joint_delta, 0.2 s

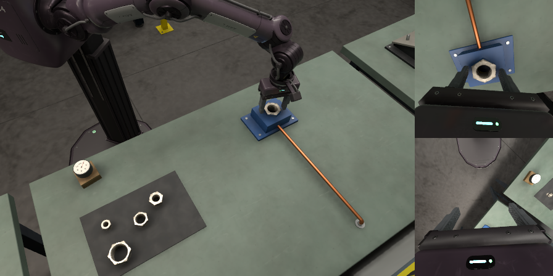R joints 147 8 -103 94 -84 56 172, 375 24 1197, 0 0 -100, 0 100 0, 110. L joints -1 115 -120 64 42 46 -39, -46 779 920, 0 0 -100, 53 -85 0, 68. Torso joints 699. Base. Camera 598 789 1642, -52 -20 -83, -35 94 0

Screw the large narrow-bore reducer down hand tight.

R500500500500500500500500 L549522518519404526674500 B500500500
